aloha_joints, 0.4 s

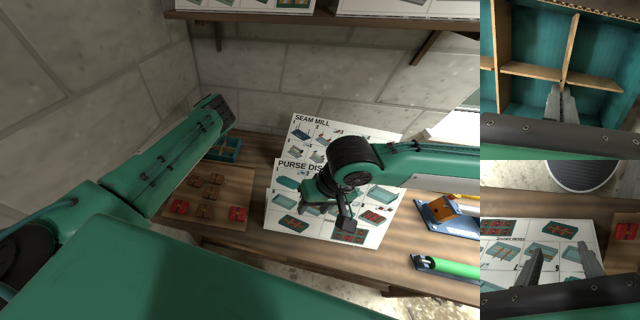R joints 94 38 -91 136 92 -89 80, 371 -112 1103, 0 0 -100, -32 95 0, 52. L joints 88 -9 127 52 67 60 146, 742 392 894, 1 0 -100, -8 100 0, 2. Torso joints 742. Base. Head 17 49. Camera 131 23 1530, 63 20 -75, 29 -96 0
[1.544, -0.153, 2.208, 0.915, 1.171, 1.046, 2.550, 0.02, 1.633, 0.664, -1.596, 2.375, 1.608, -1.547, 1.388, 0.47, 0.742, 0.000, 0.000, 0.000, 0.299, 0.848]

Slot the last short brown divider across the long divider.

[1.547, -0.160, 2.207, 0.919, 1.173, 1.047, 2.554, 0.00, 1.634, 0.664, -1.596, 2.377, 1.608, -1.547, 1.390, 0.47, 0.742, 0.000, 0.000, 0.000, 0.301, 0.848]
